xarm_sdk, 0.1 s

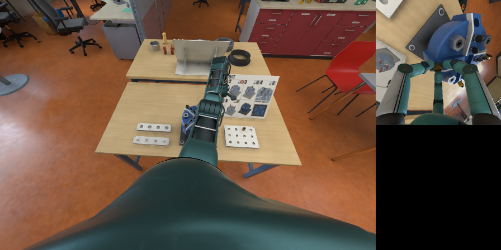R 571 -185 196, -26 36 -90, -9 92 39, 22, tips 0 -19 152, 17 10 153, -17 10 152. Camera 98 -6 774, 52 -5 -85, -9 -100 0
arm.set_servo_cartesian([570.5, -184.9, 195.8, 156.4, -11.7, -169.5])
arm.set_gripper_position(127)
arm.move_thumb(0.0, -19.3, 152.2)
arm.move_index(17.1, 9.9, 152.6)
arm.move_middle(-16.5, 9.5, 152.3)

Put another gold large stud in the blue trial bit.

arm.set_servo_cartesian([572.5, -186.2, 198.7, 156.4, -11.7, -169.5])
arm.set_gripper_position(128)
arm.move_thumb(0.0, -19.7, 152.3)
arm.move_index(16.7, 9.8, 152.5)
arm.move_middle(-16.6, 9.7, 152.3)
